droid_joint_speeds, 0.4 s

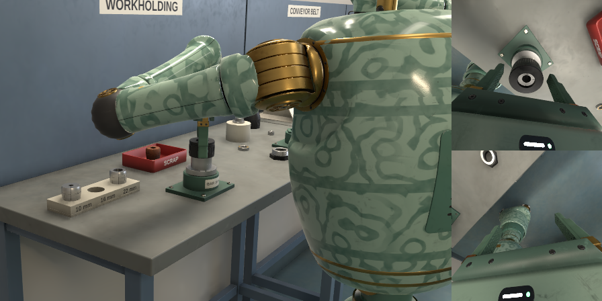R joints 125 59 -89 118 -114 130 -165, 397 -261 266, 0 0 -100, 0 -100 0, 110. L joints 73 43 -59 120 134 -141 -172, 422 189 104, -1 -1 -100, 90 -45 0, 90. Torso joints 296. Base. Camera -648 779 422, 82 -50 -26, -51 -86 4

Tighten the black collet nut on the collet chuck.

[0.00, 0.00, 0.00, 0.00, 0.00, 0.00, 0.00, 0.00, 0.53, 0.07, -0.23, 0.00, 0.35, 0.10, 0.54, 0.18, 0.000, 0.000, 0.000, 0.000]
